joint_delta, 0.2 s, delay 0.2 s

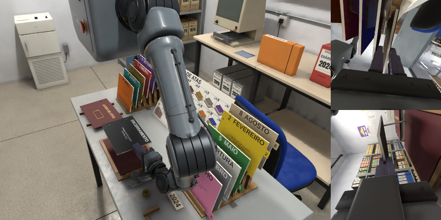R joints -13 51 -63 87 -41 51 65, 13 -119 104, -13 99 1, 0 1 -100, 4. L joints 56 67 -113 56 -24 97 24, 343 448 222, -3 -99 -14, 98 0 -21, 17. Torso joints 595. Base. Camera -231 -797 773, 40 72 -57, 88 -48 0

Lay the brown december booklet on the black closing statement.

R505496496492497502497496 L500500500501500500500483 B500500500
